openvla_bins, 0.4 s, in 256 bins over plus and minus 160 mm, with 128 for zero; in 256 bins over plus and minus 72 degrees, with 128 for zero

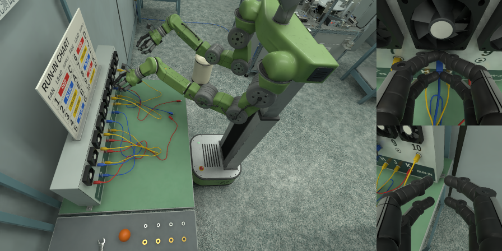R -294 -476 1159, -82 54 20, -40 -78 48, 15, tips 18 -16 147, 18 15 147, -18 16 146, -18 -16 147. L -392 -221 1038, -87 32 37, -7 -83 55, 0, tips 18 4 145, 18 -5 146, -18 -7 146, -18 8 146. Base. Camera 941, 11 -56 -82

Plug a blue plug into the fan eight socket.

126 128 129 128 128 128 30 128 128 128 128 128 128 128 128 128 128 128 128 136 128 131 128 128 128 0 128 128 128 128 128 128 128 128 128 128 128 128 128 128 128
